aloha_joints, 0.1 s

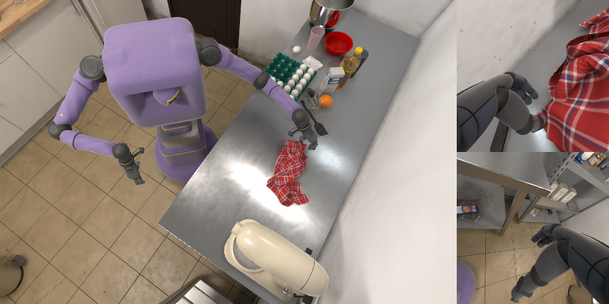R joints 65 47 -80 113 -131 79 -113, 440 -196 922, -29 0 -96, 96 1 -29, 83, tips 17 -11 104, 26 92 107, 7 92 107. L joints 20 54 7 72 31 -68 27, 471 679 947, -1 1 -100, -71 -70 0, 33, tips 17 -16 105, 26 -64 107, 7 -64 107. Torso joints 405. Camera 917 150 2161, -37 9 -92, 21 98 1
[0.350, 0.937, 0.123, 1.263, 0.540, -1.181, 0.479, 0.40, 0.017, -0.016, 0.105, 0.026, -0.064, 0.107, 0.007, -0.064, 0.107, 1.127, 0.819, -1.402, 1.979, -2.289, 1.374, -1.965, 1.00, 0.017, -0.011, 0.104, 0.026, 0.092, 0.107, 0.007, 0.092, 0.107, 0.405]

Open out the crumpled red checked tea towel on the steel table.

[0.351, 0.926, 0.117, 1.238, 0.533, -1.155, 0.472, 0.40, 0.017, -0.016, 0.105, 0.026, -0.064, 0.107, 0.007, -0.064, 0.107, 1.127, 0.818, -1.402, 1.978, -2.289, 1.374, -1.965, 1.00, 0.017, -0.011, 0.104, 0.026, 0.092, 0.107, 0.007, 0.092, 0.107, 0.405]
